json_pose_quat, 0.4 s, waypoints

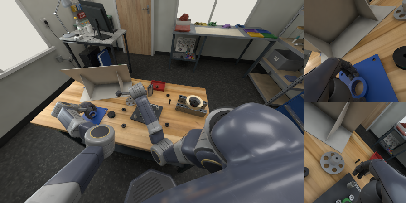R 548 -191 888, -1 0 -100, 89 -45 -1, 62, tips 15 10 125, 24 86 126, 6 86 125, -10 40 66, -21 40 59. L 661 124 822, 0 0 -100, -88 47 0, 45, tips 16 -15 124, 24 -74 125, 6 -75 125, -10 -43 56, -22 -42 51. Base. Head -30 50. Camera 101 -39 1437, 56 -32 -76, -50 -87 0
{"right": {"position": [0.548, -0.191, 0.888], "rotation": [0.002, -0.852, -0.523, 0.004], "gripper": 0.062, "thumb": [0.015, 0.010, 0.125], "index": [0.024, 0.086, 0.126], "middle": [0.006, 0.086, 0.125], "ring": [-0.010, 0.040, 0.066], "little": [-0.021, 0.040, 0.059]}, "left": {"position": [0.661, 0.124, 0.822], "rotation": [0.000, 0.516, -0.857, 0.001], "gripper": 0.045, "thumb": [0.016, -0.015, 0.124], "index": [0.024, -0.074, 0.125], "middle": [0.006, -0.075, 0.125], "ring": [-0.010, -0.043, 0.056], "little": [-0.022, -0.042, 0.051]}, "base": [0.000, 0.000, 0.000], "head": [-0.518, 0.866]}

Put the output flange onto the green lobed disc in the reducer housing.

{"right": {"position": [0.633, -0.165, 0.880], "rotation": [-0.002, -0.759, -0.652, 0.000], "gripper": 0.052, "thumb": [0.015, 0.016, 0.124], "index": [0.024, 0.080, 0.125], "middle": [0.006, 0.080, 0.125], "ring": [-0.010, 0.041, 0.066], "little": [-0.022, 0.040, 0.058]}, "left": {"position": [0.662, 0.124, 0.823], "rotation": [0.000, 0.515, -0.857, 0.001], "gripper": 0.030, "thumb": [0.018, -0.042, 0.118], "index": [0.022, -0.060, 0.122], "middle": [0.006, -0.062, 0.121], "ring": [-0.010, -0.044, 0.055], "little": [-0.021, -0.041, 0.052]}}
